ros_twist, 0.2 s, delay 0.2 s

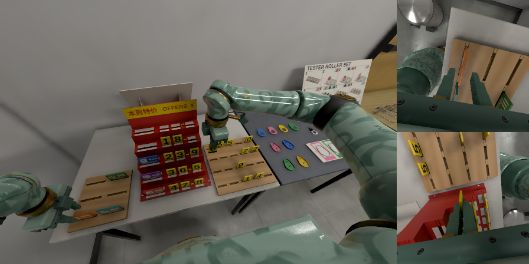R 407 -140 183, -1 0 -100, -100 0 1, 4. L 308 377 71, 0 1 -100, 100 0 0, 30. Base. Camera 118 -17 591, 66 -15 -74, -22 -98 0

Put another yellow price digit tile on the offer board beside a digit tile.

right_twist: {linear: {x: 0.126, y: 0.127, z: 0.057}, angular: {x: 0.00, y: -0.02, z: 0.00}}
right_gripper: {position: 0.000}
left_twist: {linear: {x: 0.000, y: 0.000, z: 0.000}, angular: {x: 0.00, y: 0.00, z: 0.00}}
left_gripper: {position: 0.030}
cmd_vel: {linear: {x: 0.000, y: 0.000}, angular: {z: 0.00}}
